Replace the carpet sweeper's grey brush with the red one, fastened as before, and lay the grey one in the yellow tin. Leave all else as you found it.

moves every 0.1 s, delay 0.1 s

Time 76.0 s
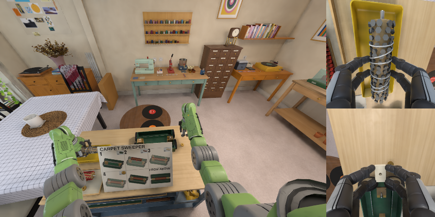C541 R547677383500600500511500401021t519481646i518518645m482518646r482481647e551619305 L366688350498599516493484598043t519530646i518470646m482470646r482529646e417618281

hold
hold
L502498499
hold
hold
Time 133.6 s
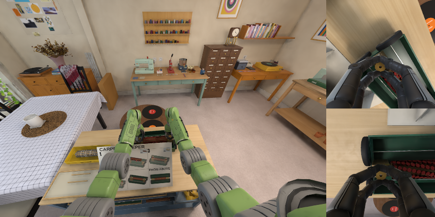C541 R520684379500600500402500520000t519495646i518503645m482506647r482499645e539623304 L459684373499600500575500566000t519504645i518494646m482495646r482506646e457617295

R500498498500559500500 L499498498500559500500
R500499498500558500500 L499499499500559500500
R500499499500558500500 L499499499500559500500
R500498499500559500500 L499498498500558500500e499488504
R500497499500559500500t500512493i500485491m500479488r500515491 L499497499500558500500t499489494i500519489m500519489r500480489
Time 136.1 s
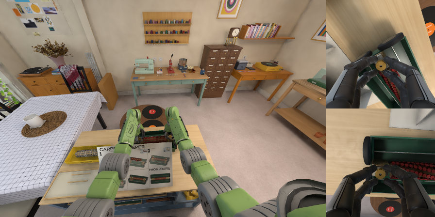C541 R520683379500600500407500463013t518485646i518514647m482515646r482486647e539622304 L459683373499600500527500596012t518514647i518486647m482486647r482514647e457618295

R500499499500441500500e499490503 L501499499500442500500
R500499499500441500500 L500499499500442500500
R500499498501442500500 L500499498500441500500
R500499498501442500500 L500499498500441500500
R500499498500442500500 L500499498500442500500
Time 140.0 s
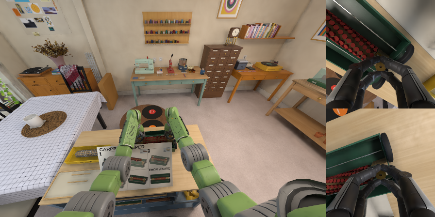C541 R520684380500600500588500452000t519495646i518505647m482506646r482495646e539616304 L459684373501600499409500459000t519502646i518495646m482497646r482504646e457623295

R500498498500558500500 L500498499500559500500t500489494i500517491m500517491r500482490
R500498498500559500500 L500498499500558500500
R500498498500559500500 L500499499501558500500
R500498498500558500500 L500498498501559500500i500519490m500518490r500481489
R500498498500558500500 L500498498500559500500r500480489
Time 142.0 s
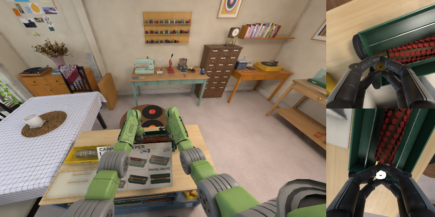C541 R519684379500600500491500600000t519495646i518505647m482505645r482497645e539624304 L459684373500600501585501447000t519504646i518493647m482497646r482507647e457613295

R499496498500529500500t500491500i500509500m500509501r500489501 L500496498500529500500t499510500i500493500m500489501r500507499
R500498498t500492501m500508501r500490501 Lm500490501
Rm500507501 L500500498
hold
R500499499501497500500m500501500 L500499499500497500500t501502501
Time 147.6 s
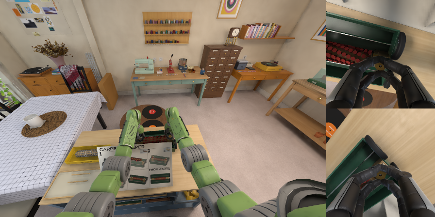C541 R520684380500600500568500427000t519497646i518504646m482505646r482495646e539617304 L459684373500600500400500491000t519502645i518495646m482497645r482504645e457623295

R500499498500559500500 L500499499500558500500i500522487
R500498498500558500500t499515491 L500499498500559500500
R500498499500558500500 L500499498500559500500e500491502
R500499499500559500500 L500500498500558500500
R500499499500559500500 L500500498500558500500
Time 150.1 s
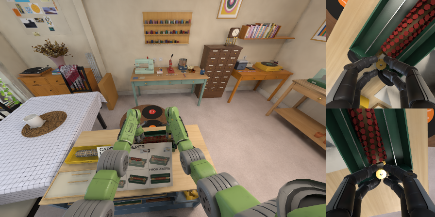C541 R519683379500600500517500599012t519486647i518514647m482514647r482486647e539624304 L458683373500600500569500427012t519513646i518486646m482486646r482514647e457612296

R500497499500457500500 L500497499501458500500
R500498498500445500500 L500497498501445500500
R500498499500442500500 L500499498500442500500t500499500
R501499499500442500500 L500500498500442500500
R500499499500442500500 L500499499500442500500
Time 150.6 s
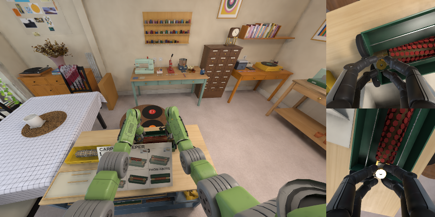C541 R519682379500600500433500574012t519486647i518514647m482514647r482486647e539623304 L458683373500600500600500508012t519514647i518486646m482486646r482514647e457615296

R500500498500441500500 L500499498500441500500
R500499498500441500500 L500498498500441500500
R501499498500442500500 L500499498500442500500
R501498499500442500500 L501499498500442500500
R501499498500442500500 L501499498500442500500
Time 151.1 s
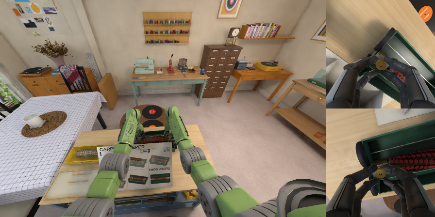C541 R520682379500600500402500481012t519486647i518514647m482514647r482486647e539622304 L459683373500600500544500590012t519514647i518486646m482486646r482514647e457618295

R500500498500441500500 L501499499500442501500
R500501498500441500500e500491502 L500500499500442501500
R500502499500442500500t500502500i500498500m500498500r500502500 L500502499500441500500t500497500i500502500m500502500r500497500
R500503498500442500500t500505500i500495500m500495500r500505500 L500503498500441500500t500494500i500504500m500504500r500494500
R500504498500444500500t500505500 L500503498500444500500i500504500m500504500
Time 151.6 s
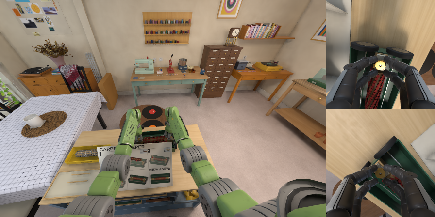C541 R520683379500600500456500410010t519487647i518513647m482512646r482487647e539619304 L459683373500600499454500589010t519512647i518486646m482487646r482513647e457621296

R499501499501462500500t500505500i500495500m500495500r500505500 L501501499500463500500t500494499i500505500m500504500r500494499
R500499499500484500500t500505500i500495500m500495500r500505500 L500500499500484500500t500495499i500505500m500499500r500500499
Rt500499500i500495500m500495500r500505500 Lt500497500i500505500r500501500
Rt500503498i500496498m500497498r500504498 Li500505500
Rt500509496i500489495m500489495r500511495 Lt500496498i500507497m500507498r500493498
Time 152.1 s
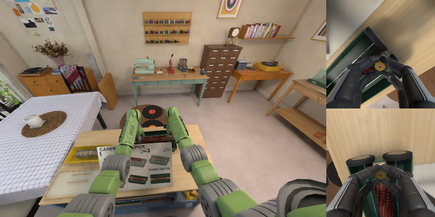C541 R520684379500600499500499400000t519492647i518507647m482507647r482493647e539618304 L459684373500600499421500561000t519506647i518492647m482489646r482509646e457622296

Rt500513494i500484491m500484491r500517491 Lt500492496i500511494m500512496r500487495
R500499499501505500500t500513495i500484492m500484492 L500499498501505500500t500491495i500513493m500514495r500486494
R500499498501525500500m500484492r500517492 L500499498501525500500t500493497i500510495m500509497r500491496
R500499498500546500500t500511495r500516492 L500500498500546500500t500492496i500512494m500511495r500489495
R500499498500557500500i500483492r500516492 L500500498500557500500t500490496i500515493m500513494r500487494
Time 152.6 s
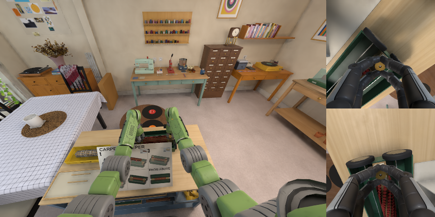C541 R520684379500600500477500403000t519496646i518504645m482505646r482495646e539619304 L459684373500600500436500577000t519504646i518493646m482493646r482505646e457621295

R500499499500558500500t499512494i500483491m500483491r500517491 L499500498500558500500t500489495i500517492m500513494r500486493
R501499499500558500500t499511494i500485492m500484492r500515492 L499500498500558500500t500487494i500519490m500515493r500483491e500490503
R501499499500559500500t499512494i500483491m500482491r500517491 L499499498500559500500t499486492i500522488m500517491r500480489
R500499498500559500500t500515492i500482490m500479489r500518490 L499499498500559500500t499485492i500523488m500516491r500478488
R500499498500558500500t500512495i500488494m500484492r500512494 L499499498500559500500
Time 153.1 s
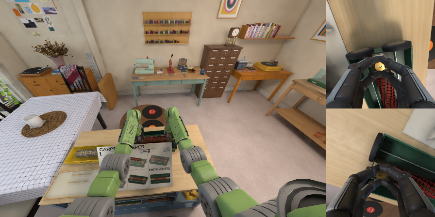C541 R520684379500600500402500479000t519494647i518502645m482505646r482498645e538621304 L459684373500600500542500591000t519503646i518493646m482499643r482506647e457618295

R500499498500558500500t500513494i500486493m500483491r500513493 L498500499501559501500
R500499498500559500500t500514493i500485492m500480489r500514492 L499500499501558500500t500487493
R500499498500559500500t500513494i500488494m500482491r500511494 L498500499500558500500
R499500499500559500500t500514493i500486493m500481490r500512494 L498500499500559500500i500524487
R499500499500559500500t500516492i500484492m500479489r500513493 L497500499500559500500
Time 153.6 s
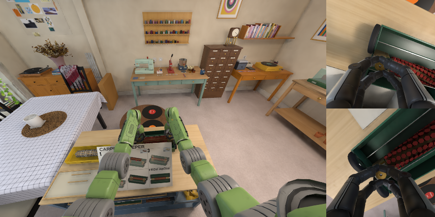C541 R519684379500600500432500573000t519492648i518502645m482508647r482500643e538623304 L459684373500600500599500510000t519500645i518493647m482500643r482508647e457615296

R500500498500559500500t500518490i500483490m500476487r500515492 L498500499500559500500r500474486
R500500498500559500500t500520490i500482490m500475486r500515491 L499500499500559500500
R500500498500554500500 L501500499500553500500m500515492
R500500498500534500500i500485491 L501500498500533500500
R500500498500514500500m500471485 L501500497500513500500
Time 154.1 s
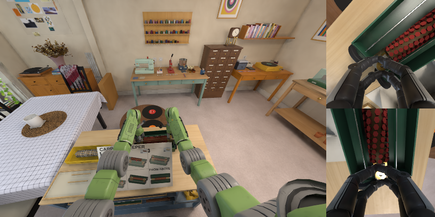C541 R519684379500600500511500599000t519489649i518497643m482512648r482505642e539624304 L458684373500600500572500431000t520500644i518491648m482499643r482506647e457612296

Rr500511493
hold
L500500499500500500500
hold
Ri500482490
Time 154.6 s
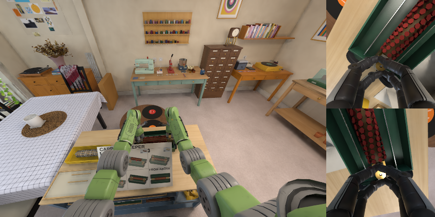C541 R519684380500600500517500599000t519492648i518501644m482511648r482503642e539624304 L458684373500600500568500427000t519500645i518491648m482499643r482508648e457612296

Rm500471485 L500499498t499490495i500524487m500513493r500477487
Lr500479488
Lt499493496i500520490m500510495r500482490
R500499499500500500500 L500498498t499492496i500521490m500511495r500481490
Li500521489
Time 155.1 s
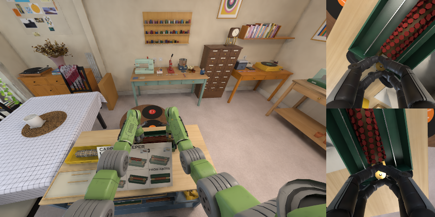C541 R519684380500600500517500598000t519492648i518502645m482511648r482502642e539624304 L458684373500600500569500427000t519501645i518491648m482499643r482506647e457612296

hold
hold
R500499498500500500500 L500496498
hold
Lr500480489
hold
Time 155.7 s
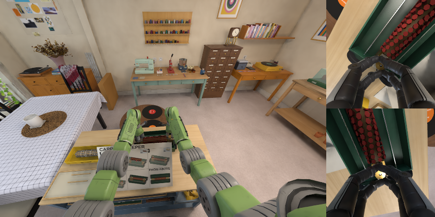C541 R519683380500600500517500598000t519492648i518502645m482510648r482502643e539624304 L458683373500600500569500427000t519501645i518491648m482498644r482507648e457612296

hold
Rt500515492i500486492m500476488r500510495 Lt499494496i500517491m500508496r500484491
Rt500505496i500499498m500490494r500497500 Lt499504500i500506496m500498500r500495496
Rt500494498i500511501m500502497r500485503 Lt499513501i500496498m500488502r500506498
Rt500492499i500513502m500506498r500483504 Lt500513502i500493499m500487503r500508499
Lt500511501
Rm500505501r500492502 Lt500505501
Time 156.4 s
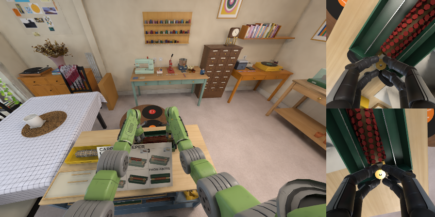C541 R519683380500600500517500598013t519485646i518514646m482515646r482485646e539624304 L458683373500600500569500427012t518514646i518485646m482485646r482515646e457612296

Rt500498501r500497501 Lt500504501
Rr500499500 Lt500504501
R500493499500495500500t500498501 L501493499500495500500
R500485498500488500500t500498500i500501500m500501500 L501486499500489500500t500505501i500498500m500498500r500501500
R504477498500482500500t500498500i500502500r500499500 L497477499500483500500
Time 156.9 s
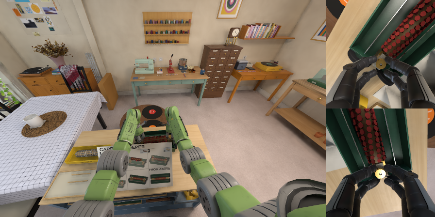C541 R519681379500600500510500600016t519483647i518516646m482516647r482484646e539623304 L459681373500600500574500432018t518518647i518484646m482484647r482516647e457611296

R510471499500478500500t500499500 L490472498500478500500t500501500i500498500m500498500r500502500
R522469501500478500500t500495500i500507500m500506500r500494500 L478470496500477500500t500504500i500494500m500494500r500507500
R535472502500481500500t500499500i500501500m500502500r500499500 L465473495500481500500t500499500i500498500m500498500r500502500
R544476503500484500500t500495500i500506500m500506500r500494500 L457477494500484500500t500505500i500494500m500494500r500506500
R546479504499485500500t500498500i500501500m500501500r500499500 L454479495500485500500t500501500i500499500m500499500r500501500
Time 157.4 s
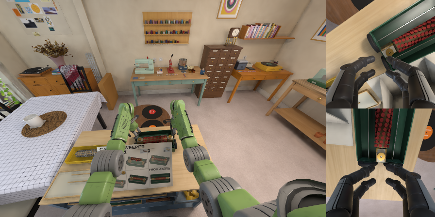C541 R532667381500600501475499597024t519480647i518520646m482520647r482480647e544620305 L446668372500600501592500461025t518521647i518479646m482479647r482521647e451608294

R543481503499486500500t500494500i500506500m500506500r500493500 L458481495500486500500t500506500i500494500m500494500r500506500
R536484502500488500500t500497500i500502500m500502500r500498500 L465484496499488500500t500502500i500498500m500498500r500502500
R527488500500492499500t500495500i500506500m500506500r500494500 L475488496499492501500t500505500i500494500m500494500r500506500
R518492500500495499500t500492500i500509500m500509500r500491500 L483491496500495501500t500508500i500491500m500491500r500509500
R509495499 L491496497i500492500m500492500r500508500
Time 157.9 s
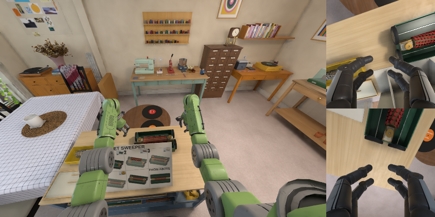C541 R549660382500600500458500591044t519470647i518529647m482529647r482470647e552616307 L429660370500600501598500479044t518531647i518470647m482470647r482530647e444604294

R503497499500499500500 L497498498500499500500
hold
hold
hold
L500499498
hold
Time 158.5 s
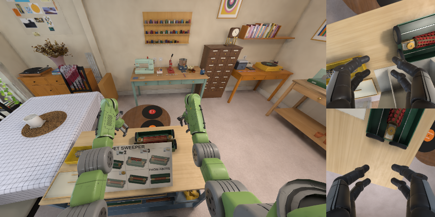C541 R549660382500600500457500590050t519467647i518533647m482533647r482467647e552616307 L429660370500600501598500480050t518533647i518467647m482467647r482533647e444604294

R500500498
hold
hold
hold
hold
hold
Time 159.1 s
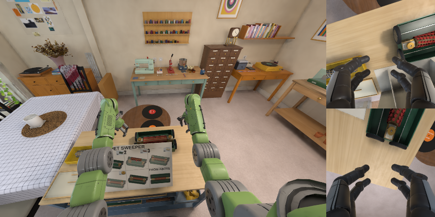C541 R549660382500600500457500590050t519467647i518533647m482533647r482467647e552616307 L429660370500600501598500480050t518533647i518467647m482467647r482533647e444604294

hold
hold
hold
hold
hold
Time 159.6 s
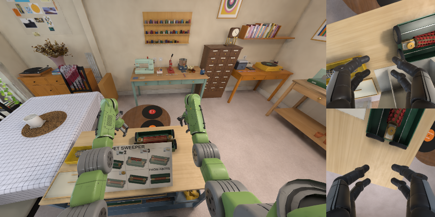C541 R549660382500600500457500590050t519467647i518533647m482533647r482467647e552616307 L429660370500600501598500480050t518533647i518467647m482467647r482533647e444604294

done
